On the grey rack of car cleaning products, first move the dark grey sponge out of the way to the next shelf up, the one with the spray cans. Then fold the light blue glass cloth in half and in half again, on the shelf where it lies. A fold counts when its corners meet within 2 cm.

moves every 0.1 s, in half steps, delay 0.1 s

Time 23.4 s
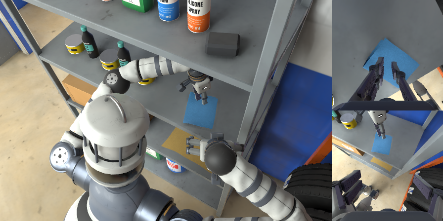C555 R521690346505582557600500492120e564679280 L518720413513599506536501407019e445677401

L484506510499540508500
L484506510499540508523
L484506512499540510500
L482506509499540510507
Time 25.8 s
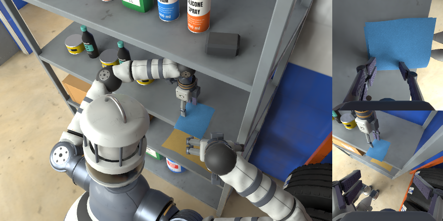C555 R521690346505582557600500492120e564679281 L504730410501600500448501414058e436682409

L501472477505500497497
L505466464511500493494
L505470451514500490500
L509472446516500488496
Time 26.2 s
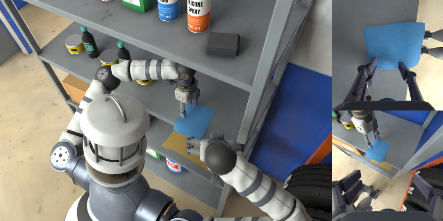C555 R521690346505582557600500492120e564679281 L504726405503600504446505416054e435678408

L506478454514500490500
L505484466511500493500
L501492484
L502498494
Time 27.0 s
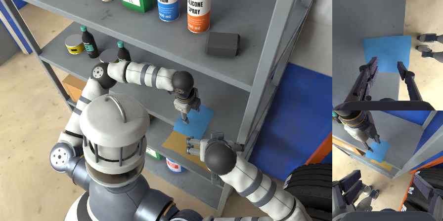C555 R521690346505582557600500492120e564679281 L505721396510598515447518417050e435672405

L489508469518498489500e488486498
L484510453528494484500e490478491
L483510448531494483500
L482518450531494483500
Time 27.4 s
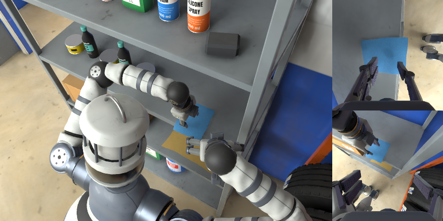C555 R521690346505582557600500492120e564679280 L504722390516595526450530419050e433670404

L484522457531496481500
L486532466531498481500
L488538473531500481500e529484467
L489538482531500483500e538492466
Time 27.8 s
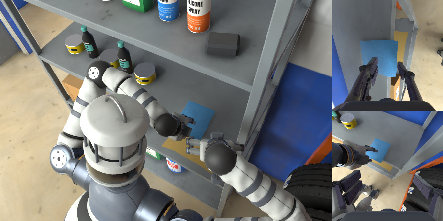C555 R521690346505582557600500492120e564679281 L501726382525586544457551426050e435663398

L493536489531500483500e544496462
L501528503531500483500e544500460
L508518515531500481500e539502464
L512502523528500484500
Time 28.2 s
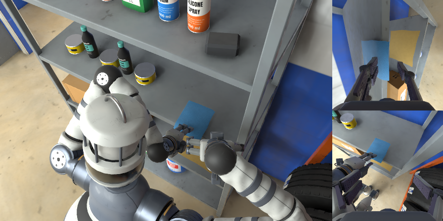C555 R521690346505582557600500492120e564679281 L499734380536568564466573441050e444662391

L512490523523500486500
L508478513516500490500
L504470506510500495500
L501472503505500497500
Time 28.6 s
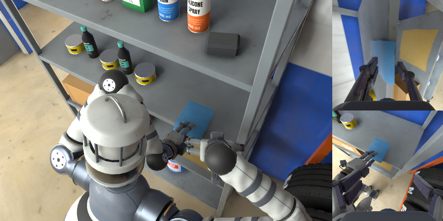C555 R521690346505582557600500492120e564679281 L501732384542553573474585454050e447661387

L500480500503500499480
L497494495
L496504492502500501462
L495512490
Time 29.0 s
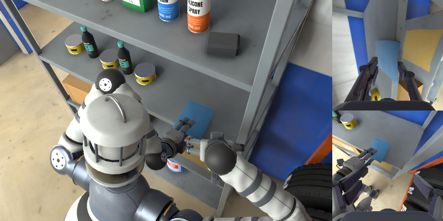C555 R521690347505582557600500492120e564679281 L501728383543551575475586456048e446659385

L494518492500500500470
L496518492
L497516495
hold
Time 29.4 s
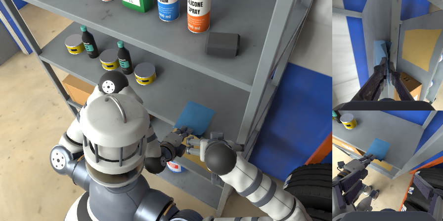C555 R521690346505582557600500492120e564679281 L500731382543550575475586456003e448660384

L498506499
hold
hold
hold
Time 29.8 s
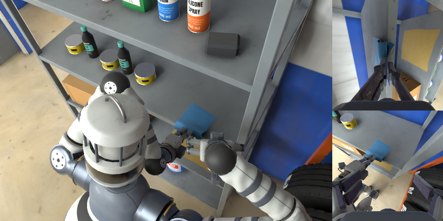C555 R521690347505582557600500492120e564679281 L500732381543550575475586456003e449661384

hold
L500498500
L494490498495508503500
L488480498489516507500e454488538
L485472500484522512500
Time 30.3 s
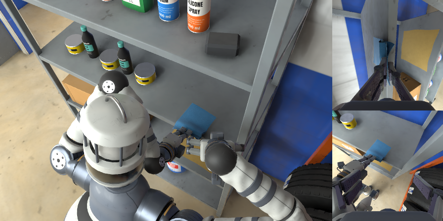C555 R521690346505582557600500492120e564679281 L499731381545552572472585456003e448660384

L488468505481522515500
L496464507477518518500
L505460512477510518500
L513462519475504519500
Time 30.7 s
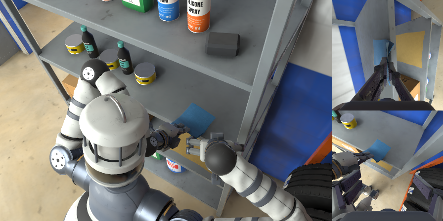C555 R521690346505582557600500492120e564679280 L498725382547566558458575449003e433657395

L520464523474502523500
L521470526472500522500e484520524
L522476524475500519500
L519484521481500515500
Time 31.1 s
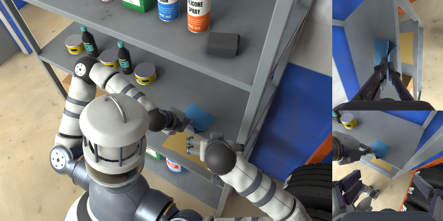C555 R521690347505582557600500492120e564679280 L501719386538580546448560439002e426659399

L512490514488502511500
L506496506
hold
hold
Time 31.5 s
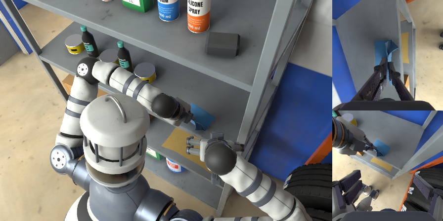C555 R521690347505582557600500492120e564679281 L503716389531587537443549434002e427661401

hold
L508502509492500506500
L513504517484500512500
L521508526477500518500
L524510529476502522500
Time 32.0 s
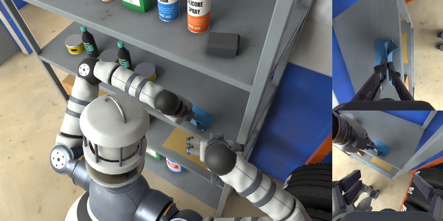C555 R521690346505582557600500492120e564679281 L505717390528590533442543431002e428663402

L526512531476502524500
L526514531474502523500
L526518529477500520500
L524520529479500519500
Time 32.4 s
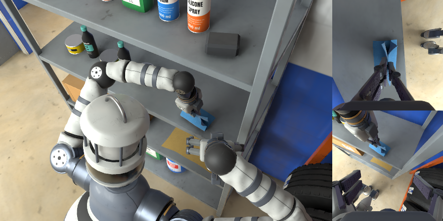C555 R521690346505582557600500492120e564679281 L509718395515597518436523427002e436669402

L522520524482500515500
L519520521486500512500
L513516517491500508500
L509512511
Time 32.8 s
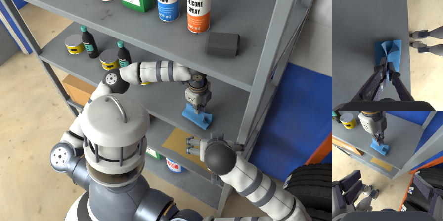C555 R521690346505582557600500492120e564679281 L514722401502600502434503425002e446675400

L504506506499500502500
hold
hold
hold
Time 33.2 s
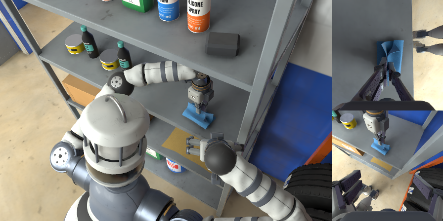C555 R521690346505582557600500492120e564679281 L515724403500600500434500425002e449677398

L505508504497498501500
L510514507497498503500
L511520510496500505500
L508516509497500503517
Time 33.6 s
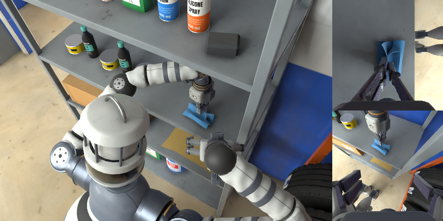C555 R521690346505582557600500492120e564679281 L516726403498600498435497424002e450678398

L506508508
L506504508500500500527
L508494509503500499500
L506484506508500494529
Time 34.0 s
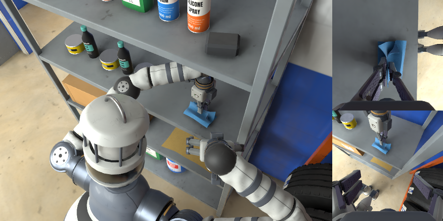C555 R521690346505582557600500492120e564679281 L517727405497600496434495425012e453680396

L502470501514500490500e477482512
L496468492517500487492e464474520
L491472476515500486500
L485480462512500489479
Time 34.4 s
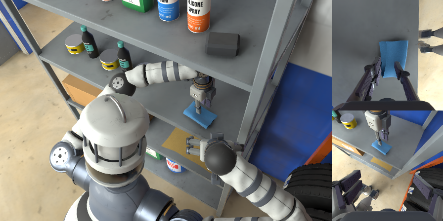C555 R521690347505582557600500492120e564679281 L517722405504600506435507425034e450677397

L480490452
L480494450501500498477
L486498458
L491500470
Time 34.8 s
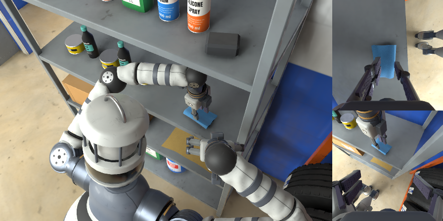C555 R521690346505582557600500492120e564679280 L514720397508599510435513425034e443672399

L495500484
hold
hold
hold
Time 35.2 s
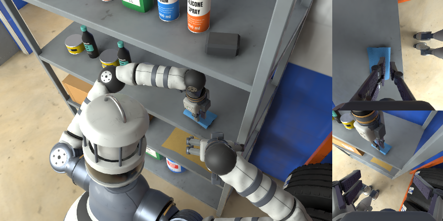C555 R521690346505582557600500492120e564679280 L513720392508599509435512425011e443670399

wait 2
L508506496497500503503
L517512493491500508495
L523518488488500511500
L523520488488500511500
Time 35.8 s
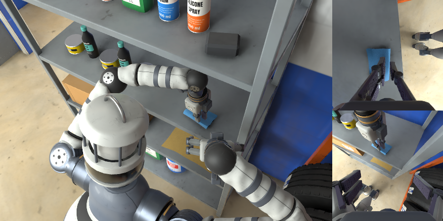C555 R521690346505582557600500492120e564679280 L514721392506600507435509425011e445672398

L516524495491500508500
L512526502
L512526508
L511522512
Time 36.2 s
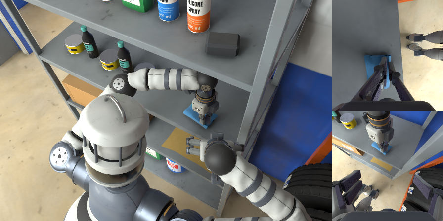C555 R521690346505582557600500492120e564679280 L518725391500600500435500424003e451676395

L511518512
L510518509
L506514506
hold
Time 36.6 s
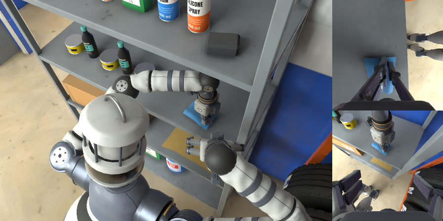C555 R521690346505582557600500492120e564679280 L520729393500600500435500424003e453678395

L499488502
L498472499501500498512e498494499
L492458499506502494500
L484458499514500488530
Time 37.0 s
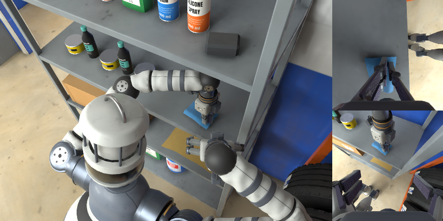C555 R521690347505582557600500492120e564679280 L520727393500600500435501424003e453678395

L475458500523500482500
L471466499526500477540
L466468500527500475526
L466470500527500475514
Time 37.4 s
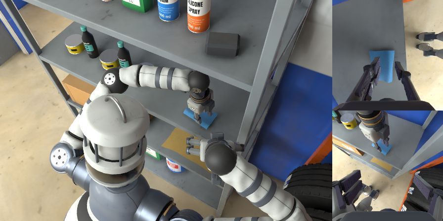C555 R521690346505582557600500492120e564679281 L516719393512598514435519426046e443670398

L473474500523500480500e451472509
L479480500517500487500
hold
L496496501503500499500
